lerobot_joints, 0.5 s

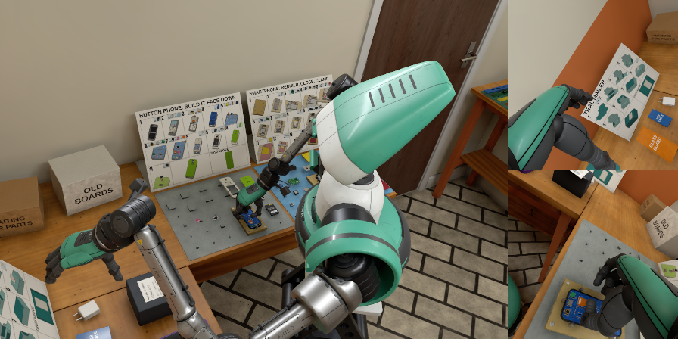R joints 84 100 -143 117 -39 0 102, 234 -346 856, -2 10 -99, 90 44 3, 13, tips 17 27 106, 17 66 107, 6 43 74, -10 40 66, -22 39 60. L joints 63 41 -23 99 48 -106 24, 530 276 1293, 0 0 -100, -100 0 0, 96, tips 15 12 123, 21 -106 124, 4 -106 125, -13 -107 122, -28 -104 102. Torso joints 406. Base. Camera 237 854 2098, 0 -76 -64, -99 -9 11
{"right_j1.pos": 83.6, "right_j2.pos": 100.1, "right_j3.pos": -142.6, "right_j4.pos": 116.7, "right_j5.pos": -38.6, "right_j6.pos": 0.0, "right_j7.pos": 101.9, "right_grip.pos": 13, "right_thumb_x.pos": 17.3, "right_thumb_y.pos": 27.0, "right_thumb_z.pos": 106.2, "right_index_x.pos": 17.4, "right_index_y.pos": 65.9, "right_index_z.pos": 107.5, "right_middle_x.pos": 6.3, "right_middle_y.pos": 43.4, "right_middle_z.pos": 74.2, "right_ring_x.pos": -9.8, "right_ring_y.pos": 40.0, "right_ring_z.pos": 66.1, "right_little_x.pos": -21.6, "right_little_y.pos": 38.7, "right_little_z.pos": 59.6, "left_j1.pos": 63.0, "left_j2.pos": 41.0, "left_j3.pos": -22.9, "left_j4.pos": 99.4, "left_j5.pos": 47.8, "left_j6.pos": -105.9, "left_j7.pos": 24.4, "left_grip.pos": 100, "left_thumb_x.pos": 15.1, "left_thumb_y.pos": 12.0, "left_thumb_z.pos": 123.1, "left_index_x.pos": 21.1, "left_index_y.pos": -105.7, "left_index_z.pos": 124.2, "left_middle_x.pos": 4.0, "left_middle_y.pos": -106.2, "left_middle_z.pos": 125.3, "left_ring_x.pos": -12.5, "left_ring_y.pos": -106.9, "left_ring_z.pos": 121.5, "left_little_x.pos": -28.1, "left_little_y.pos": -104.4, "left_little_z.pos": 102.2, "t1.pos": 406.2, "forward.pos": 0.0, "left.pos": 0.0, "turn_left.pos": 0.0}

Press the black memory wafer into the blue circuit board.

{"right_j1.pos": 70.5, "right_j2.pos": 90.9, "right_j3.pos": -131.0, "right_j4.pos": 121.5, "right_j5.pos": -20.1, "right_j6.pos": -28.7, "right_j7.pos": 100.0, "right_grip.pos": 7, "right_thumb_x.pos": 17.7, "right_thumb_y.pos": 30.3, "right_thumb_z.pos": 105.2, "right_index_x.pos": 17.8, "right_index_y.pos": 62.2, "right_index_z.pos": 106.6, "right_middle_x.pos": 6.3, "right_middle_y.pos": 43.4, "right_middle_z.pos": 73.3, "right_ring_x.pos": -9.8, "right_ring_y.pos": 40.2, "right_ring_z.pos": 66.2, "right_little_x.pos": -21.0, "right_little_y.pos": 39.2, "right_little_z.pos": 59.7, "left_j1.pos": 63.0, "left_j2.pos": 41.0, "left_j3.pos": -22.9, "left_j4.pos": 99.4, "left_j5.pos": 47.8, "left_j6.pos": -105.9, "left_j7.pos": 24.4, "left_grip.pos": 100, "left_thumb_x.pos": 15.0, "left_thumb_y.pos": 12.0, "left_thumb_z.pos": 123.1, "left_index_x.pos": 21.1, "left_index_y.pos": -105.7, "left_index_z.pos": 124.2, "left_middle_x.pos": 4.0, "left_middle_y.pos": -106.2, "left_middle_z.pos": 125.3, "left_ring_x.pos": -12.6, "left_ring_y.pos": -106.9, "left_ring_z.pos": 121.5, "left_little_x.pos": -28.1, "left_little_y.pos": -104.4, "left_little_z.pos": 102.2, "t1.pos": 406.2, "forward.pos": 0.0, "left.pos": 0.2, "turn_left.pos": 0.0}
